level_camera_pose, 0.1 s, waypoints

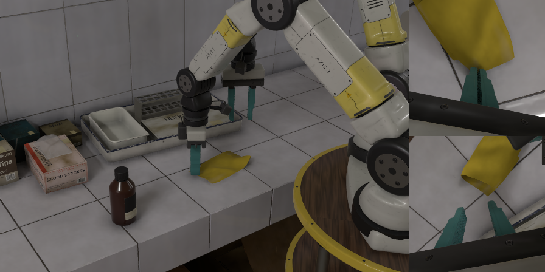R 113 718 1442, 1 100 0, -100 1 -9, 40. L -10 827 1326, 0 100 0, 5 0 -100, 2. Camera 841, 1 48 88, 100 -2 0
R528680611501600500400501491040 L498707582500600500505500400002

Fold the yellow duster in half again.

L498707581500600500505500400005
